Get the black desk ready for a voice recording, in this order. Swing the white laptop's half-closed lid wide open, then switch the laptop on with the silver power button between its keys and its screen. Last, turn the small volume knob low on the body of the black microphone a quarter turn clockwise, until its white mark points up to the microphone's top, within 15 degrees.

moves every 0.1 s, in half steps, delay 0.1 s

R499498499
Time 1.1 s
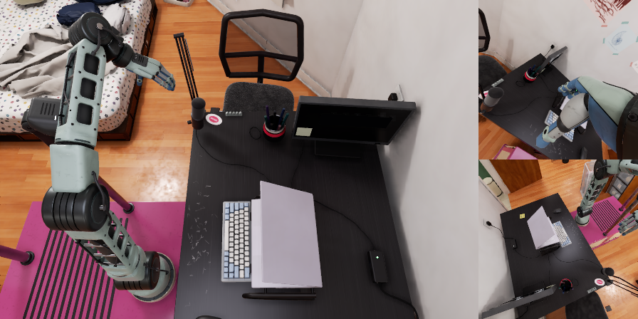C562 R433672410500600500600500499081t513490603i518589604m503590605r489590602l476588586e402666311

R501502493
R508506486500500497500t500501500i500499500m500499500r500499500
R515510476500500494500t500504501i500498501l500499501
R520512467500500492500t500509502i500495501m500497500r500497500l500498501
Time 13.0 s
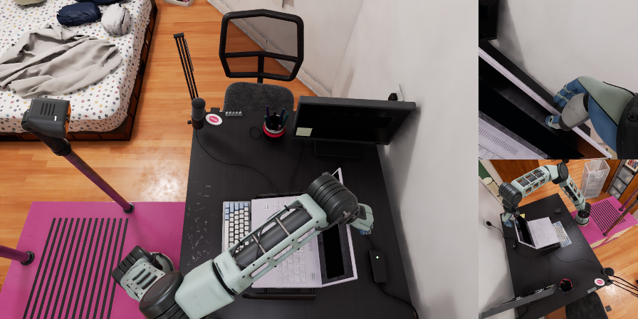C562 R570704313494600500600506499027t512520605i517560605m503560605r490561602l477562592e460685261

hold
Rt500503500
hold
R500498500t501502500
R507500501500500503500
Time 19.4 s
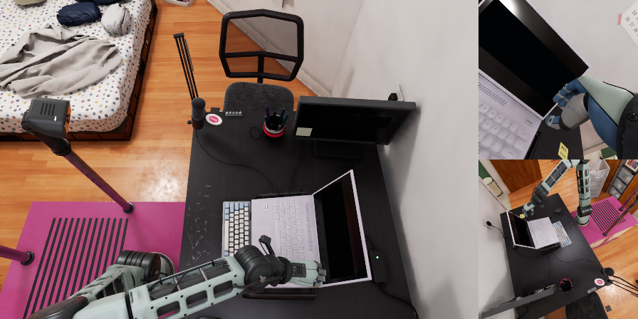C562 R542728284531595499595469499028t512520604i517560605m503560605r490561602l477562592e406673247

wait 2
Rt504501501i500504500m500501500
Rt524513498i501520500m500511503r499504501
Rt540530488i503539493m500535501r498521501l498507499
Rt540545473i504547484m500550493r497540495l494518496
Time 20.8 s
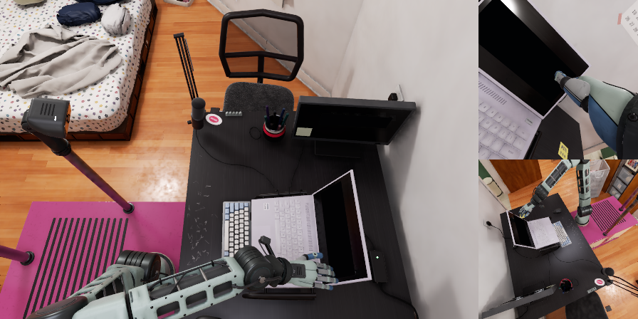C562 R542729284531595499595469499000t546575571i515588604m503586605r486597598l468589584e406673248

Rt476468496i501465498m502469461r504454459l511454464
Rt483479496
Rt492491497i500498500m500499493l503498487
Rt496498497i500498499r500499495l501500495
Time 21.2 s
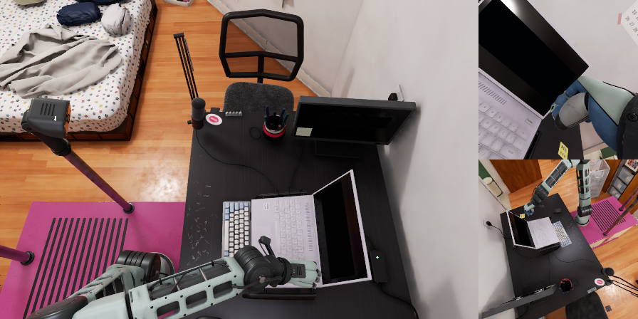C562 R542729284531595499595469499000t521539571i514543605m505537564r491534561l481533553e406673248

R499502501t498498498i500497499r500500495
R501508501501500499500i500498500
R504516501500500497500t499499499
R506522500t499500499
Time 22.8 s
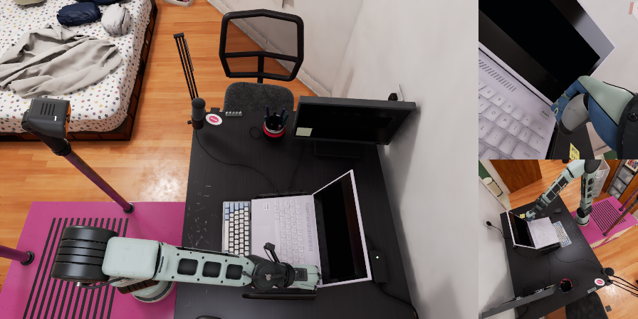C562 R548748284535594499594465499000t518537568i514540605m505537562r491534555l481533550e414665284

R501508499e507500510
R501506499
hold
hold
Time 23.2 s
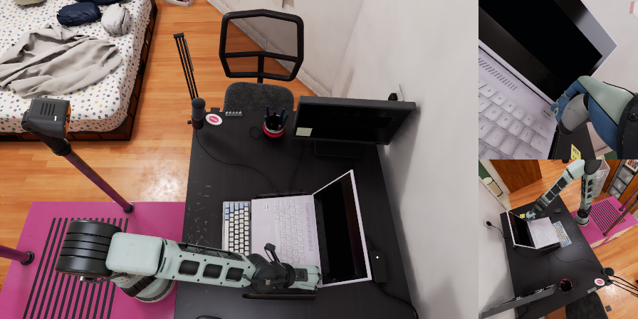C562 R548749284535594500594465499000t518537568i514540605m505537562r491534555l481533550e415665287

hold
R499504501500500500500
R499510501
R499512501
R499510501
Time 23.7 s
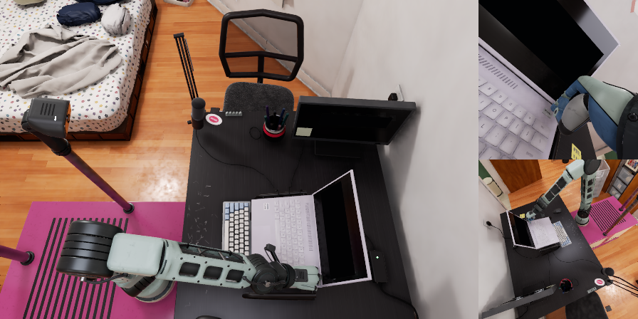C562 R548751284535594500594465499000t518537568i514540605m505537562r491534555l481533550e416665287

R500510500
R500508500
R500506500
R500506500
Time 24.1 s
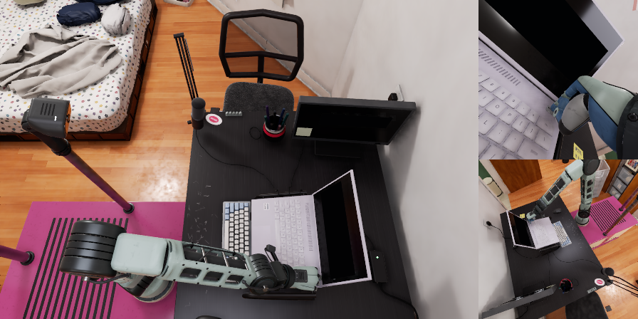C562 R548753284535594500594465499000t518537568i514540605m505537562r491534555l481533550e418665287

hold
Ri500499500
hold
hold
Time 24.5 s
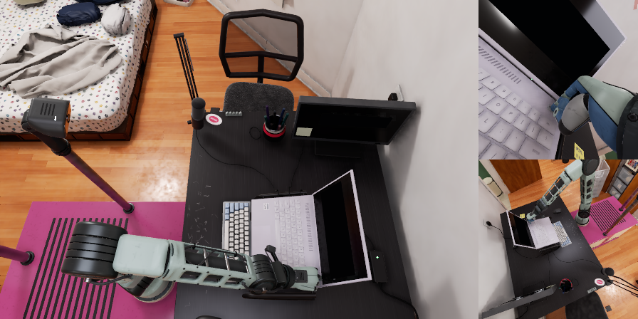C562 R549754284535594500594465499000t518537568i514540605m505537562r491534555l481533550e418665286

R497502500
R499504499
R500504500i500501500
hold
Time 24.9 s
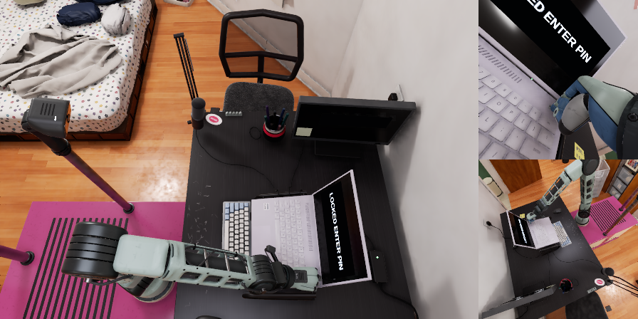C562 R549755283535594500594465499000t518537568i515540604m505537562r491534555l481533550e419666286

hold
R497500500i500501500
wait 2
R497492503
R496484502
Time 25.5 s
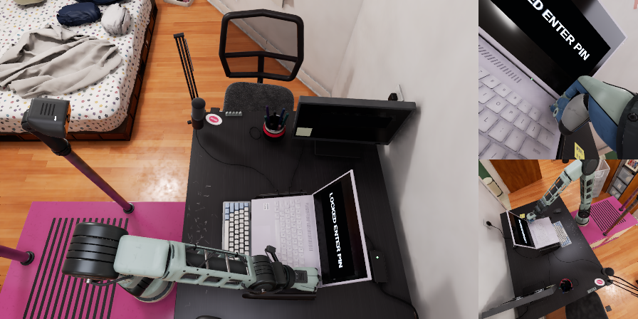C562 R549755283535594500594465499000t517537568i515539604m505537562r491534555l481533550e419666286

R496480502
R496480502i500501500
R494480500
R494480500i500501500e486498492
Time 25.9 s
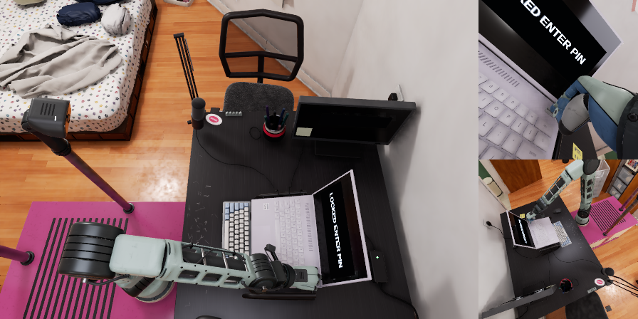C562 R548751284535594500594465499000t517537568i515538604m505537562r491534555l481533550e416665286

R494482500i499500500e488500483
R494484500i499500500
R493482502i500501501
R492480503499500501500i500502501
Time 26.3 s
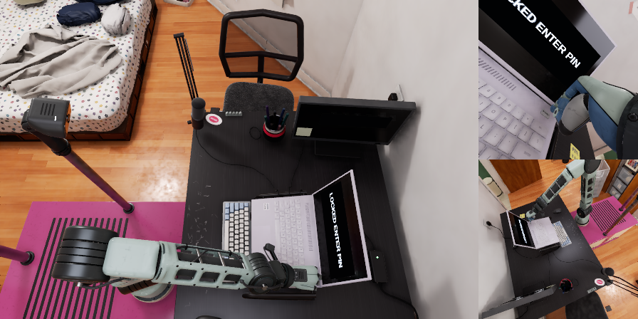C562 R547748283535594500594465499000t517537568i515538604m505537562r491534555l481533550e414665284

R492482500i500502501
R493480502
R490472505501500501500
R482460508502500504500e471506440
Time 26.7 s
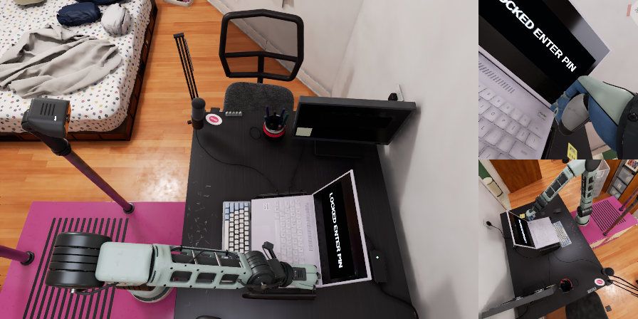C562 R546745284534594499594466499000t518537568i515540605m505537562r491534555l481533550e411665281

R475452512500500506500e466508435
R472452515500500506500e466508446
R471456516
R474462514500500503500
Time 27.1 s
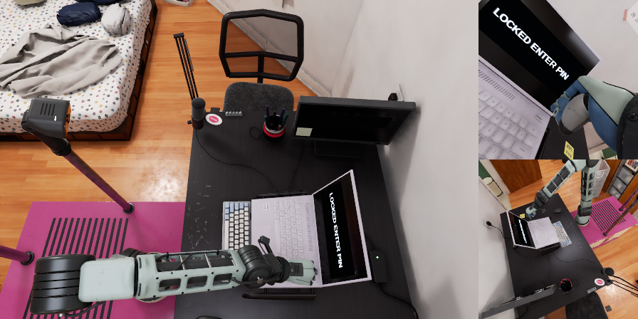C562 R542736286531595500595469499000t518537568i515540605m505537562r491534555l481533550e404666269

R479470513500500503500
R486478512500498503500
R490488507
R494494503
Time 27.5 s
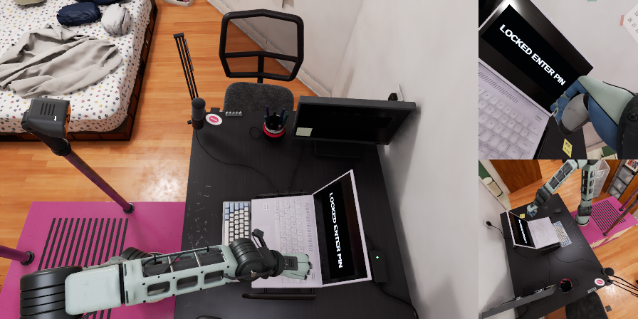C562 R537729289529596500596471499000t518537568i515540605m505537562r491534555l481533550e400668263

hold
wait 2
Rt500500503i499504501m500500501
Rt499497519i499518504m500501513
Rt497480534i501536503m499516533
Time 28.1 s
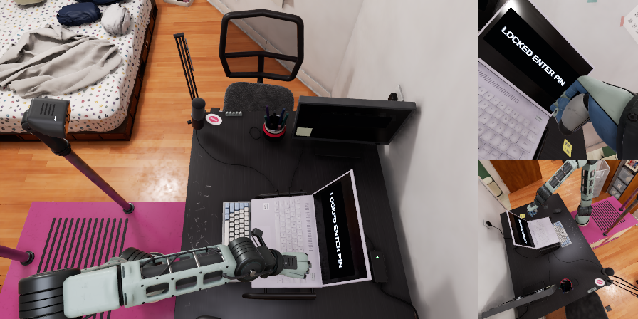C562 R537729289529596500596471499000t517537568i515540605m505537562r491534555l481533550e399668263

Rt496460532i503541500m500541540
Rt496456518i504533497m501549529l501500500
Rt498472505i505517497m501533512
Rt499486499i503509497m501517500
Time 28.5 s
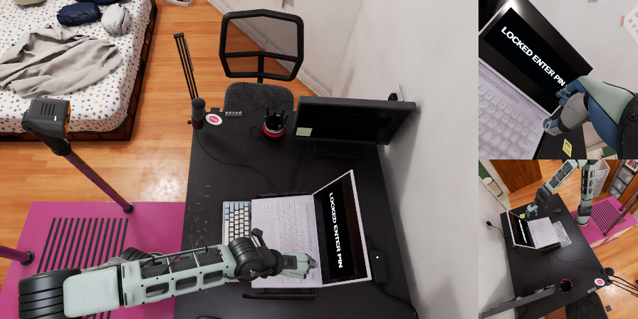C562 R537729289529596500596471499058t513504605i517580607m504570604r491534555l481533550e399668263

Rt500495499m500508500
Rt500497499m500506499
Rt500499500i501502499m500502500
R493496507497498500500t500499500i501503499m500501500
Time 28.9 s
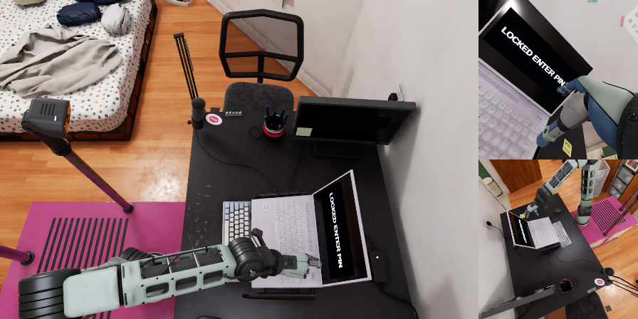C562 R537729289529596500596471499081t513490604i519586605m505588605r491534555l482533550e399668263

R484494517493496499500t500501500i501502499m500499500
R473492529490492496500i500503499
R466490539486488495500i500501500
R455490548480486495500m500499500e471504490
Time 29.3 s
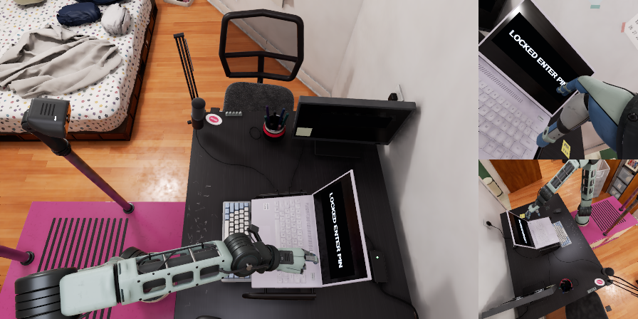C562 R534728292530595497595470504081t513491604i520585606m505588605r491534555l482533550e397668263

R447490557476482494500t500501501m500498500e468506484
R441490560476480491500e467508483
R442492558476480491500t500502501i500499500m500498500e471508484
R441492560474480492500e475508482
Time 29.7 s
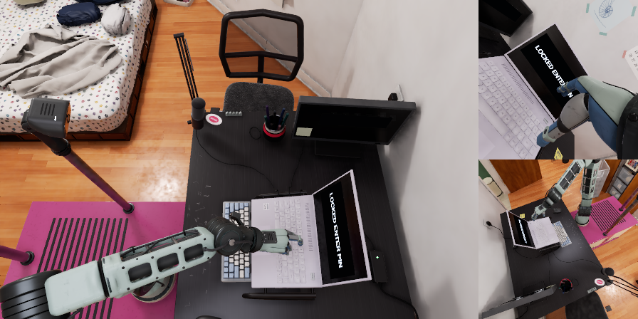C562 R524726303536592485592468521081t513491604i520587605m505587605r491534555l482533550e390669260

R440492564476480494500i500499500m500498500e481508482
R440492564476480494500t500503501i500498501m500497501e485506483
R442494564474480492500t500501500i500499500m500499500e490506488
R444498563476480494500t500504501i500498500m500498500
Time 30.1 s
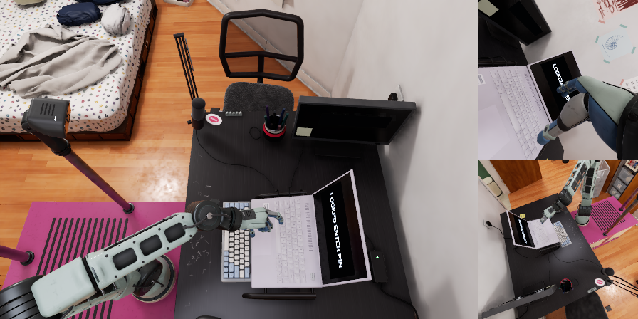C562 R512725316544586474586468540079t513493604i520585605m505584605r491534555l482533550e385671257

R444500563476480494500t500499500i500501500m500500499
R445502561476482494500t500502500i500500499m500498500
R444502563474480492500t500502500i500501499m500498500
R442506564474480492500t500503500i500500499
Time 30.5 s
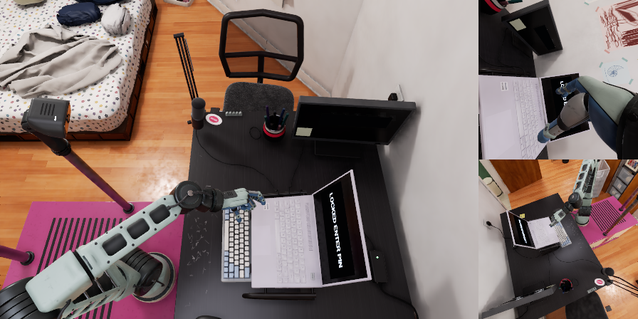C562 R500724329552578466577473558076t513495605i520582606m505583605r491534555l482533550e384671256

R442506564477480492500i500502498m500497500e511496505
R442508564477480492500t500501499i501503498e516496507
R441510563476480494500t500499499i501506498m500499500
R444512563474482492500t500510501i500501500m500494500r500500499l500500499
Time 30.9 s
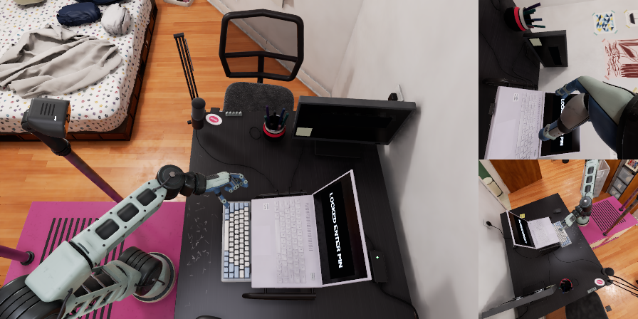C562 R489726343562568461566481573069t513498605i519579607m505580605r491534555l482533550e386670257

R447514562476482494500t500503500i500503498m500497500r501500500l501500500
R445516564476480494500t500502500i500498499m500499500
R444516563477480492500t500509500i500501500m500496500r500500499l500500499
R445518564474480492500t500500499i500504498m500499500r500500501l500500501
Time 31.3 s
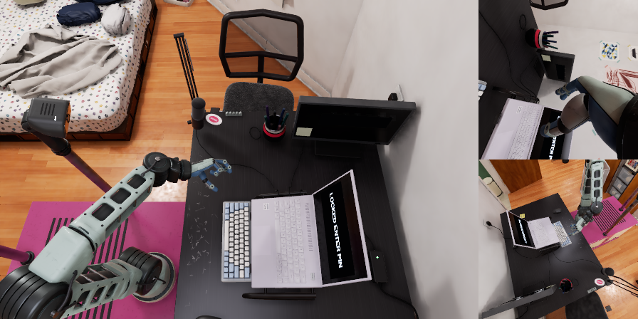C562 R477728357571557459554493584062t513503605i519579607m505576605r492534555l482533550e389668263

R448520564474480492500t500501500i500499498m500498500
R448520564476480494500r500500501l500500501
R448518561476480494500t500501500m500498500
R449518557477482492500t500504500i501504500
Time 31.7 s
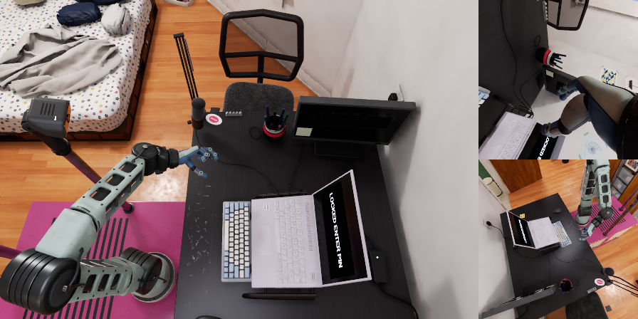C562 R466733371580544461541507591058t513504605i519576607m505575605r492534556l482533551e393666273

R451520555477482492500t500514499i500501501m500492499r500500498l500500498
R449520557474480492500t500501500i500498499m500499500r499500500l500500499
R451518552474480492500t500499500i500493499m500499500
R451522550476480494500i500494499r500500501l500500501
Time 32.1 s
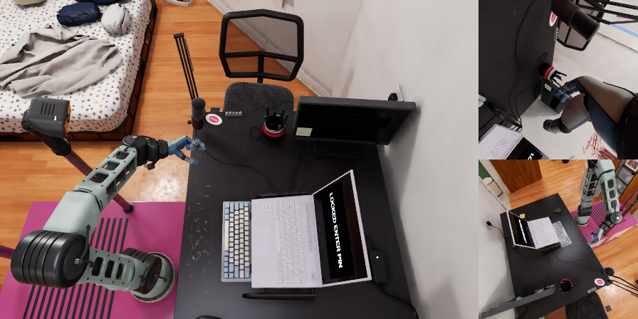C562 R456736383588533465528523593048t513513605i520577607m505569605r492534555l482533549e397665283

R453524547476480494500i500501500
R453528547476480491500t500501500i500501500
R453530547476480491500t500506500i500498500m500497500r500500499l501500499
R457532545476482494500t500501500m500498500r499500500l501500500
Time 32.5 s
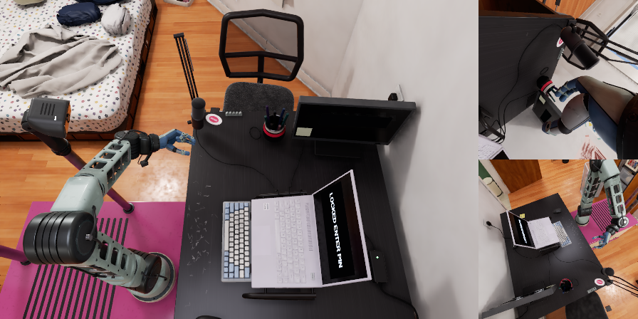C562 R446742394594522474516539591051t513508605i520574606m505571605r492534556l482533550e399664295

R457534545476480494500t500501500i500496500r499500500
R460534545476480494500t500502500i500499500m500499500r500500501
R460534545474480492500t500508499i500498500m500496500r501500498l500501499
R463536548476480491500t500499500i501500500m501500500r501500500l500501500
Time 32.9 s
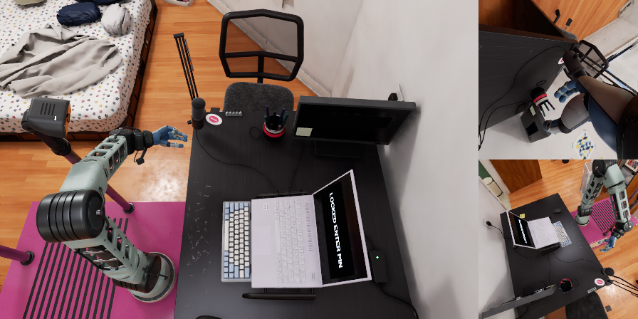C562 R437749405598513485506554584046t513511605i520570606m505569605r491534556l482533550e401665307

R466534548476480491500t500505499i500496499m500496499r500500499l500500499
R469534550476480494500t500497500i500497500m501500500r500500501l500500501e498514561
R472534550476480494500
R475536553476480494500
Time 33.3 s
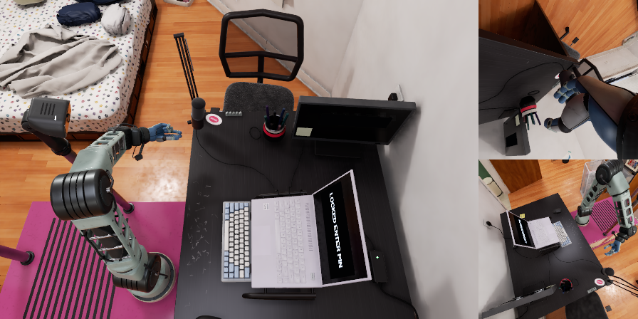C562 R430756416600506498497569572039t513515604i520567605m505566605r492534555l482533549e402668321

R480540556477482492500m500501500
R482546563476480491500
R485546566474480492500
R486544561476482494500
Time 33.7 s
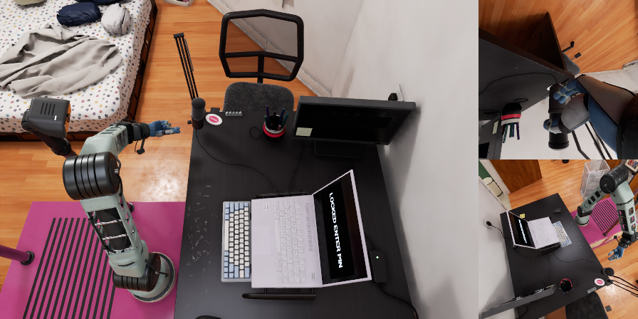C562 R426765429599501512493582557042t513513604i520566606m506567605r492534556l482533550e403673336

R489538553481484493500
R491530541486486495500
R494524530490490496500
R496514516494494497500
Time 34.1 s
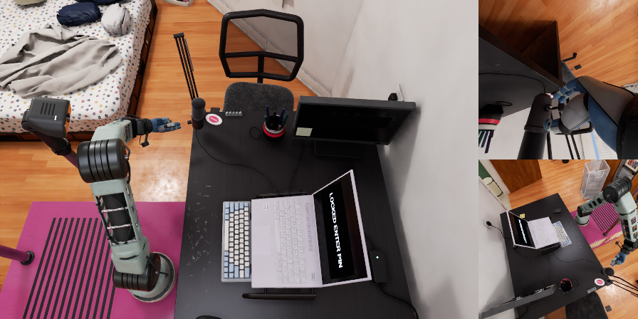C562 R424774441597499523490590543042t513513604i520566606m506567605r492534556l482533550e404679349

hold
hold
hold
hold
hold
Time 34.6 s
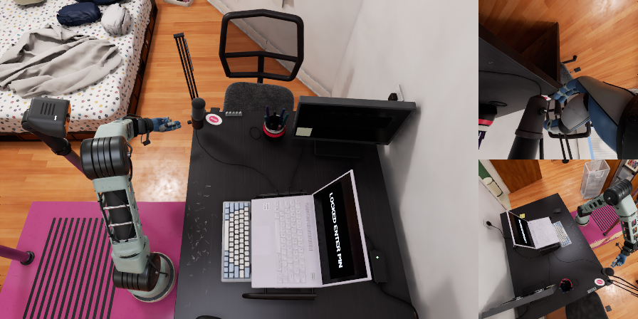C562 R423776443597499526490591541042t513513604i520566606m506567605r492534556l482533550e404680351

hold
R500498497
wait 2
R503502500500502500500t500502500i500498500m500499500
R507506501500504500500t500503500
R514506505t500508499i500496499m499496499r500500498l500500499
R523500508t500505500i500495500m500495500r499500500l500499500
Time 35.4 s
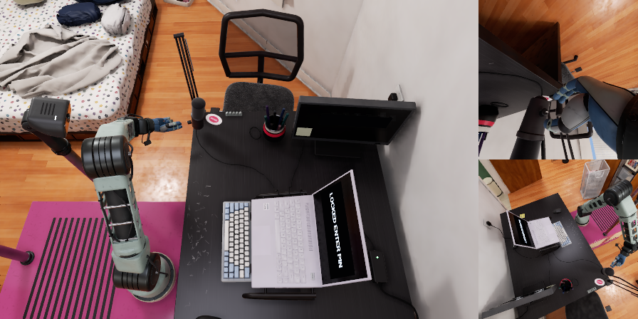C562 R425777444597499524491591541039t513514604i520565606m506566605r492534555l482533550e405681352

R529498508t500504500i500495500
R528498505m500496501r500500501
R526498505t500499500i500499500m500500501
R520496505t500505499i500497499m500498499r500500499l501501499
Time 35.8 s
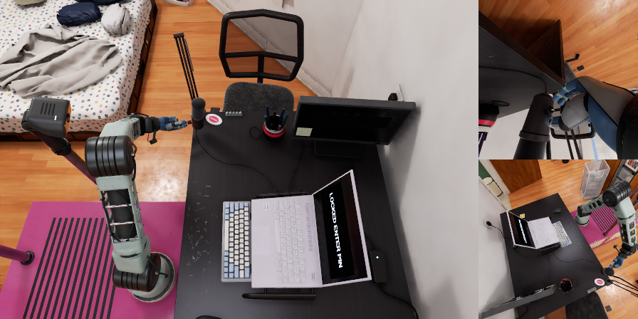C562 R431777445597499524491591541029t513519604i520560605m505561605r491534555l482532550e407681352

R516498504t500501500i500499500m500498500r500501500l501500500
R510498501t500504499i500498499m500497499l500500499
R506498500t501508498i500496499m500495499r500500498l500500498
Rt500501500i500499500m500499500r500499500l500501500
